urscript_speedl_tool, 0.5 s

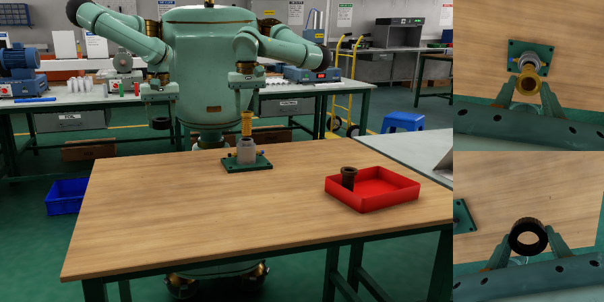R -204 282 1090, 0 100 0, -96 0 -29, 58. L 61 257 1133, 0 100 0, -99 0 -15, 43. Base. Camera 1243, 0 33 95, 100 1 0

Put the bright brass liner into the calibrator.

speedl(in_tool([0.000, 0.000, 0.000, 0.00, 0.00, 0.00]), a=5) # right
rq_move(145) # right
speedl(in_tool([0.002, 0.001, 0.015, 0.00, 0.00, 0.00]), a=5) # left
rq_move(180) # left
set_base([0.000, 0.000, 0.000])
